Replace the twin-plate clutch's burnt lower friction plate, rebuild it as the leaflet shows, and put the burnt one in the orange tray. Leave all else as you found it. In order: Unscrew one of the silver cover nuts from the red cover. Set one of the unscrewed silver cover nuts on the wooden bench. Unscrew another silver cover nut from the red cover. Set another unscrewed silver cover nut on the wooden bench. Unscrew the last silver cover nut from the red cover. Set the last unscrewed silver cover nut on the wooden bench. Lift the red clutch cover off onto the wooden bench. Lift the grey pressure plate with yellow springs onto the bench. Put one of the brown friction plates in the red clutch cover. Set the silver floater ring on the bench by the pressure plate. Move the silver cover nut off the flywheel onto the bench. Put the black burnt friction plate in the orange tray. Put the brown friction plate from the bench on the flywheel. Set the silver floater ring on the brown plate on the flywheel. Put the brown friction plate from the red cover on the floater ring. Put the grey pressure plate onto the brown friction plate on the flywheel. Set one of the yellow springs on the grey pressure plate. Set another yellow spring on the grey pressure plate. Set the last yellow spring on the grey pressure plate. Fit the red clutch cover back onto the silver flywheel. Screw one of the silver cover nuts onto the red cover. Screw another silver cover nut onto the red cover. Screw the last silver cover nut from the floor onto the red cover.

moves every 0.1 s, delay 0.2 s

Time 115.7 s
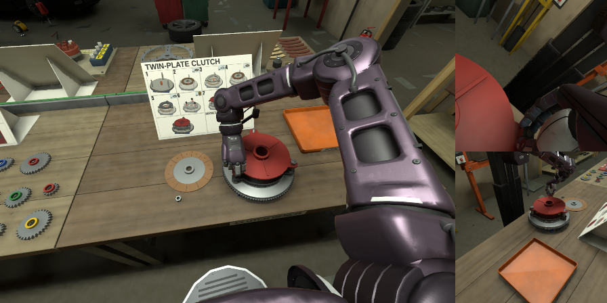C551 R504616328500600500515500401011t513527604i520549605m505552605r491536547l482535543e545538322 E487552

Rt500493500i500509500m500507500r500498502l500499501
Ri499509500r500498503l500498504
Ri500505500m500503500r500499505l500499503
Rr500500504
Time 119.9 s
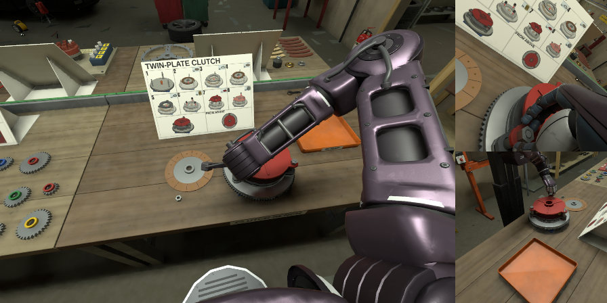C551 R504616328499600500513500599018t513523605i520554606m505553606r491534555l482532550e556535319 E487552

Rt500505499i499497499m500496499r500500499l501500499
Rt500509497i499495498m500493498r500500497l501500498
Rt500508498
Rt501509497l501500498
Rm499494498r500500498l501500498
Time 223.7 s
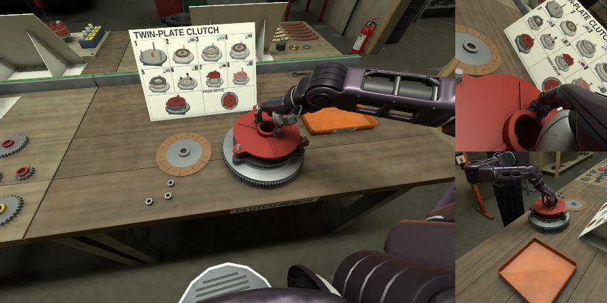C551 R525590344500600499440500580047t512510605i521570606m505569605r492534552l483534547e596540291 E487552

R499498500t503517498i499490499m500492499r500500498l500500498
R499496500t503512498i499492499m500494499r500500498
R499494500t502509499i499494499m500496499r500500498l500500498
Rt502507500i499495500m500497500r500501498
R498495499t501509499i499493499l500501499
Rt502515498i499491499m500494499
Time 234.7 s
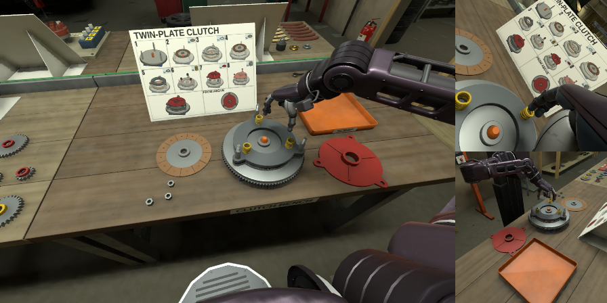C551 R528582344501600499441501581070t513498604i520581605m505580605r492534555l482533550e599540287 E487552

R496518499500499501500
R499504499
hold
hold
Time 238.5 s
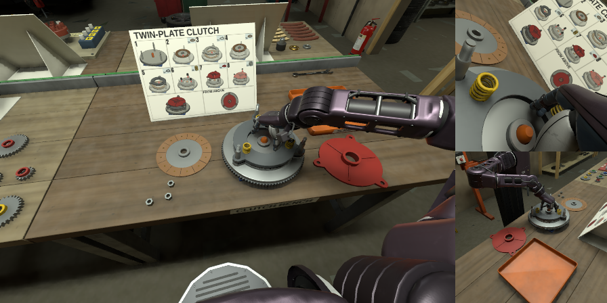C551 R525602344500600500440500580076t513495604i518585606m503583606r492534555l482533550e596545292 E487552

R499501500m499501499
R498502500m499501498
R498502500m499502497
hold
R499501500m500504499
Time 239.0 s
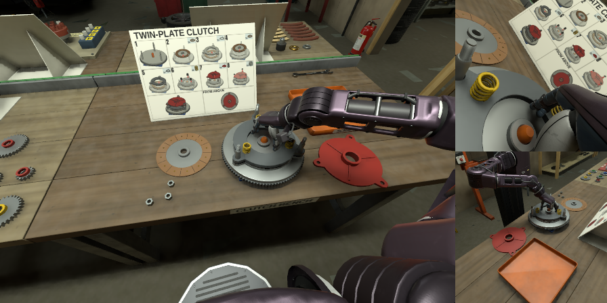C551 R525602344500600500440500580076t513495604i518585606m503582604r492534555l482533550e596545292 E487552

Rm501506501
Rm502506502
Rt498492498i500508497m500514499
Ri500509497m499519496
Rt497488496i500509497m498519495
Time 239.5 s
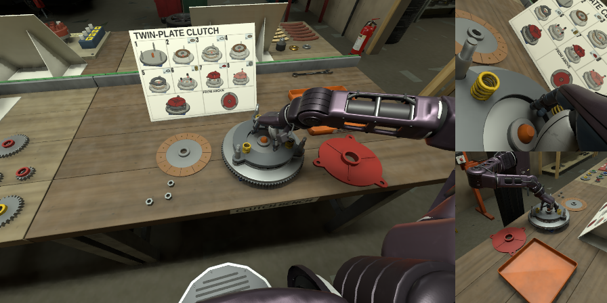C551 R525602344500600500440500580077t513495604i518585606m504583605r492534555l482533550e596545292 E487552

Rt497487495i501510496m498519495
Rt498488496i502511495m498519495
Rt497488496
Rt496488496i503511495m498519495
Rt496485495i503509496m498519494
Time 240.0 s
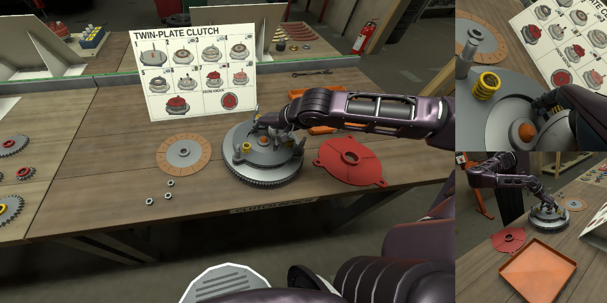C551 R525602344500600500440500580078t511497604i517588605m503586605r492534555l482533550e596545293 E487552

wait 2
R498499502
R498498502
R498496503500499500500
R498494503
R498493503
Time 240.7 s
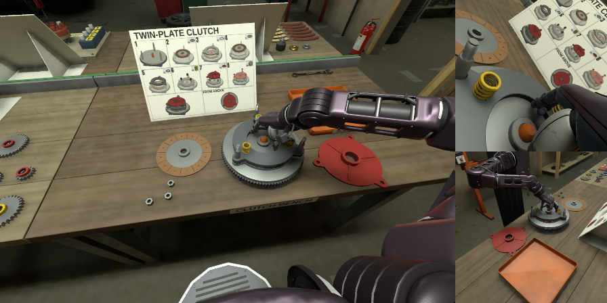C551 R525602344500600500440500580078t509497604i518588605m503586605r492534555l482533550e596545292 E487552

R498493503
hold
R498495502
Rt509497500i499502499m501499501
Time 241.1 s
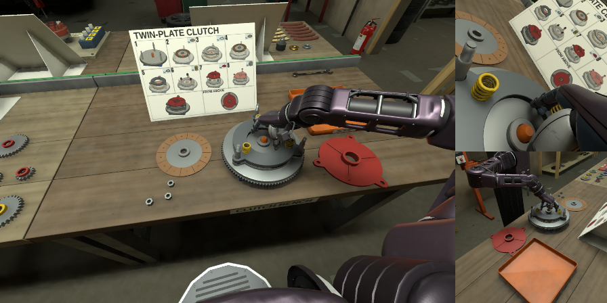C551 R525600344500600500440500580081t509495604i519588605m502589604r492534555l482533550e596545292 E487552

Ri498500500m502492504
Rm502493504
hold
hold
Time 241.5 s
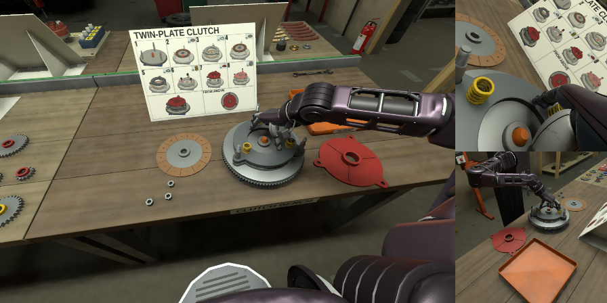C551 R525600344500600500440500580081t515485602i519593603m502598602r492534555l482533550e596545292 E487552

R499500499
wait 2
R500494498t495515502i502484503m502482501e501495498
R500489498
R499486499t497513501i501491501
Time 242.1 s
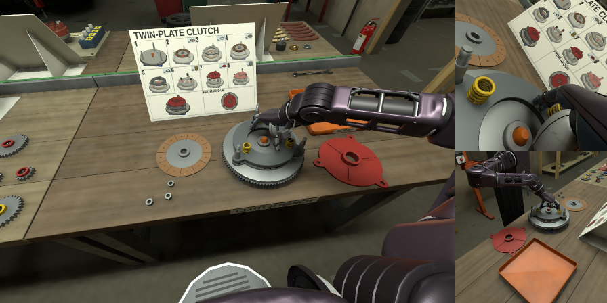C551 R525599344500600500439500580081t516489603i519589604m504591605r492534555l482533550e596544291 E487552

R499487499t499506501i500496500m500495500
R499487500t500505503i500494501m500495500r500500499
R498486500500499500500t500507499i500490500m500492500r499500500
R490478503500493500500t500499498i501500500m500501500
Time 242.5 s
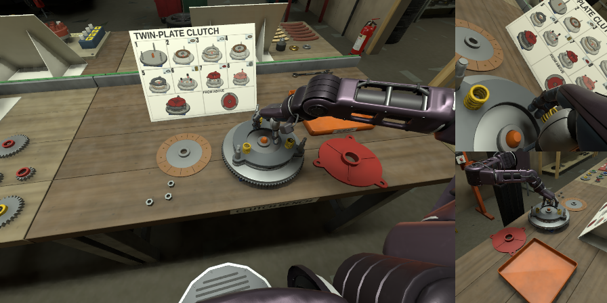C551 R525594344500600500440500580061t513503606i520577606m505576605r492534555l482533550e596542291 E487552

R480471506500487500500t500497498i500503500m500503500r500500501
R469474506500484500500i500505500
R462482504500484500500
R456490501500485500500e472486525
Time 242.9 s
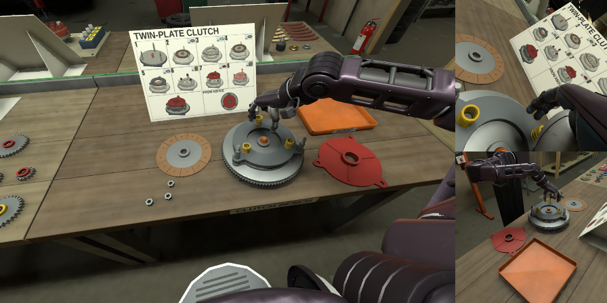C551 R518584346500600500428500570061t513503605i520576606m505576605r492534556l482533550e592538296 E487552

R454494499500485500500
R454496497500486500500
R455497497500487500500
R454498497500487500500
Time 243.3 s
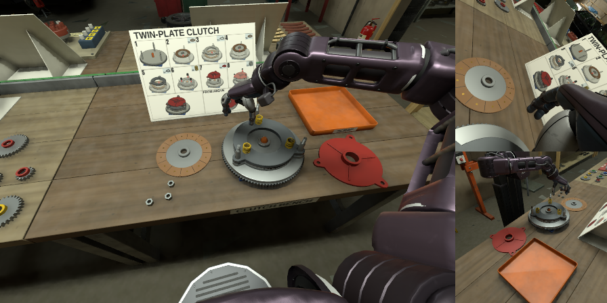C551 R500581346500600500415500553062t513502605i520577606m505576605r492534556l482533550e580533306 E487552

R457498498500488500500
R472499498
R489500498501497501500e493497503
Re500497499
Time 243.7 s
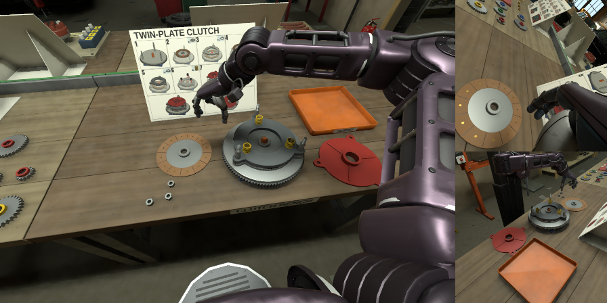C551 R485581346501600499408501539062t513502605i520577606m505576605r492534556l482533550e569533313 E487552

hold
hold
B500496500
B500485500
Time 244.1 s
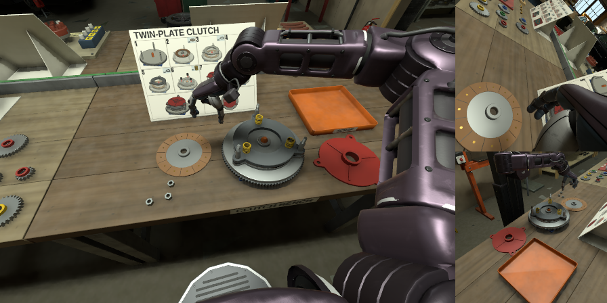C551 R484580346500600500408500538062t513502605i520577606m505576605r492534556l482533550e567532313 E487552

B500471500
B500459500
B500454499
B500457499
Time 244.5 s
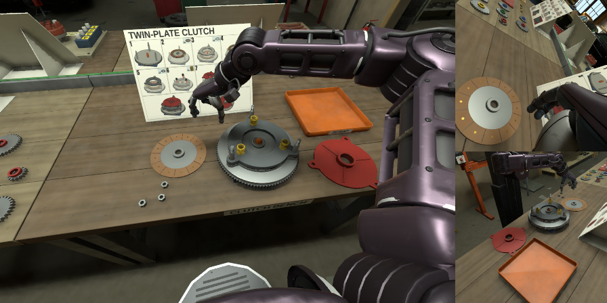C551 R484580346500600500408500538062t513502605i520577606m505576605r492534556l482533550e567532313 E487552

B500466500
R496499498 B500482500
hold
hold
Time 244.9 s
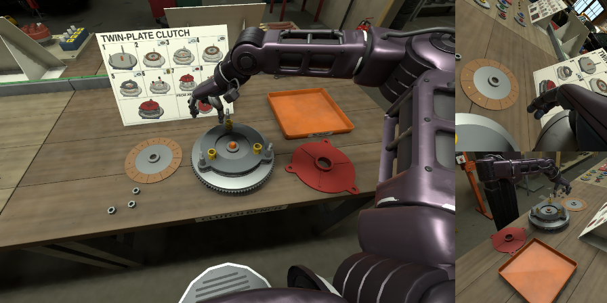C551 R483580346499600500408499538062t513502605i520577606m505576605r492534556l482533550e565532313 E487552

hold
hold
hold
hold
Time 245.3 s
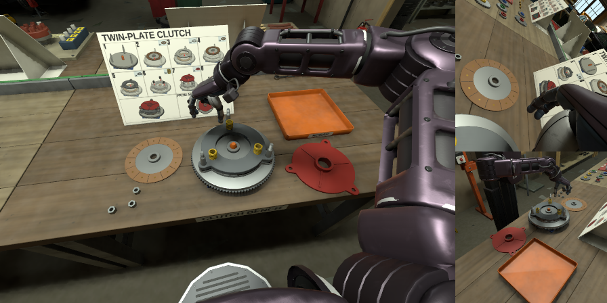C551 R484580346500600500408500538062t513502605i520577606m505576605r492534556l482533550e568532314 E487552

hold
hold
hold
R500501499
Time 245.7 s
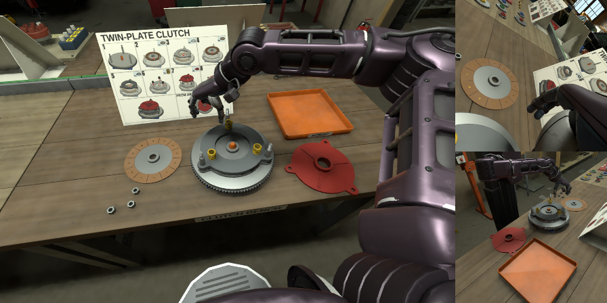C551 R484580346500600500408500538062t513502605i520577606m505576605r492534556l482533550e568532313 E487552

R499509499
R499518498
R499523497
R499522497
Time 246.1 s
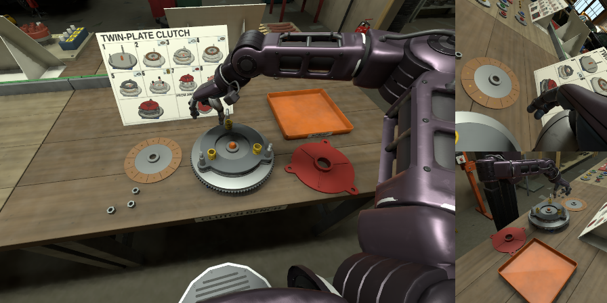C551 R484583346500600500408500538062t513502605i520577606m505576605r492534556l482533550e567532314 E487552

R499522497
R499521498
R499513499
hold
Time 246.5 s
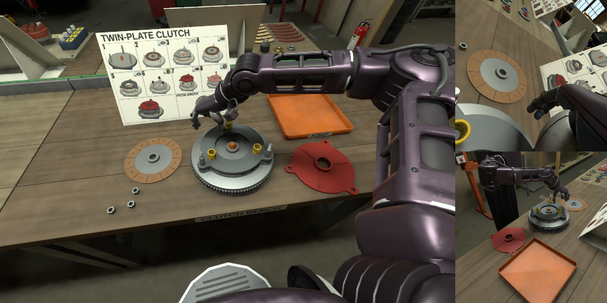C551 R484593345500600500408500538062t513502605i520577606m505576605r492534556l482533550e567538315 E487552

hold
hold
R499510499
R498519500e497507502
R499518501499500500500e497506502
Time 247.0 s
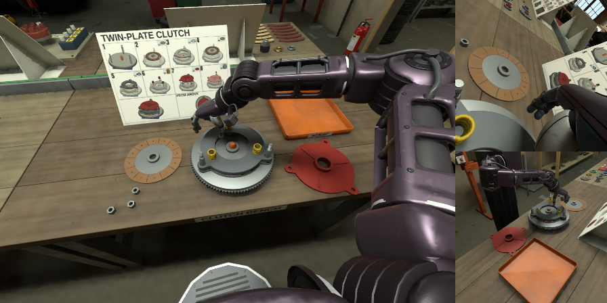C551 R484595345500600500408500538062t513502605i520577606m505576605r492534556l482533550e567539315 E487552

R499510500
R500505499
R500504499
hold
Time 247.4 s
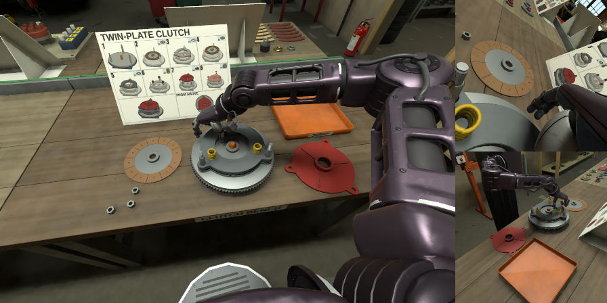C551 R483601345500600499408500538062t513502605i520577606m505576605r492534556l482533550e566541316 E487552

R499501499
hold
hold
hold
Rt500511500i500490500m500488500
